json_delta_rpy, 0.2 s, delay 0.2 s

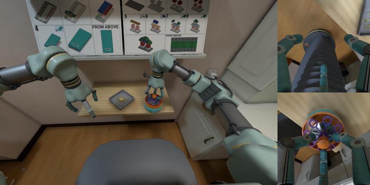R 514 -124 107, -1 -1 -100, 22 -98 1, 42, tips 0 -29 146, 25 14 147, -25 15 146. L 396 233 160, 0 0 -100, 94 -35 0, 99, tips 0 58 147, 50 -29 147, -50 -29 147. Base. Head -3 44. Camera 108 -3 534, 71 -4 -70, -5 -100 0

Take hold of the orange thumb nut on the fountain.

{"right": {"grip": 0.08, "thumb": {"thumb_x": 0.0, "thumb_y": -2.3, "thumb_z": 0.1}, "index": {"index_x": -0.4, "index_y": -0.1, "index_z": -2.2}, "middle": {"middle_x": -0.1, "middle_y": 0.0, "middle_z": -1.5}}}
